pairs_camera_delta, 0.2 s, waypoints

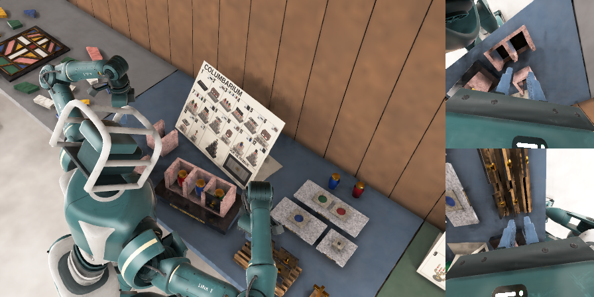R 87 252 1325, -4 65 76, -60 59 -55, 19. L -336 -110 1517, -4 66 75, -9 -75 65, 31. Base. Camera 1308, 4 -65 -75

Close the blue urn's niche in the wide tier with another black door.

R: position x=+59 y=+62 z=-51 rotation rx=-0.5 ry=-0.5 rz=-0.5 grip=-1 | L: position x=+0 y=+0 z=+1 rotation rx=+0.0 ry=+0.1 rz=+0.1 | base forward=+0 left=+0 turn_left=+0.0
